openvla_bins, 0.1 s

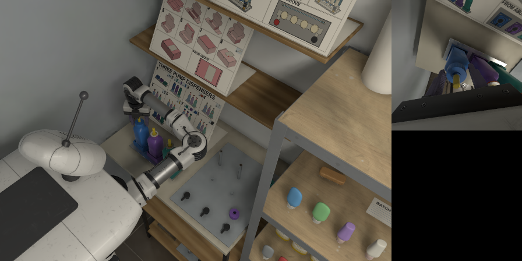R -251 -35 1638, 0 64 77, 100 7 -6, 54. Base. Camera 1423, -1 -63 -78

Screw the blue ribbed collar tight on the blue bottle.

128 128 128 128 127 127 111 128 128 128
